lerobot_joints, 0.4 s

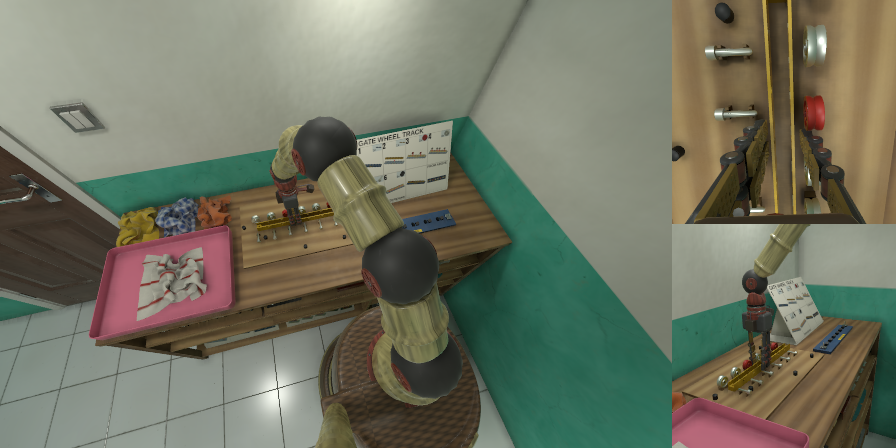R joints -18 37 27 78 0 37 -72, 645 198 40, 0 0 -100, 100 0 0, 36. Torso joints 255. Base. Camera 46 177 931, 50 -13 -85, -25 -97 0
{"j1.pos": -17.8, "j2.pos": 37.3, "j3.pos": 26.8, "j4.pos": 78.2, "j5.pos": 0.2, "j6.pos": 37.4, "j7.pos": -72.5, "grip.pos": 27, "t1.pos": 255.0, "forward.pos": 0.0, "left.pos": 0.0, "turn_left.pos": 0.0}

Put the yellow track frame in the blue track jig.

{"j1.pos": -17.8, "j2.pos": 37.3, "j3.pos": 26.9, "j4.pos": 78.2, "j5.pos": 0.1, "j6.pos": 37.4, "j7.pos": -72.6, "grip.pos": 9, "t1.pos": 255.0, "forward.pos": 0.0, "left.pos": -0.1, "turn_left.pos": 0.0}
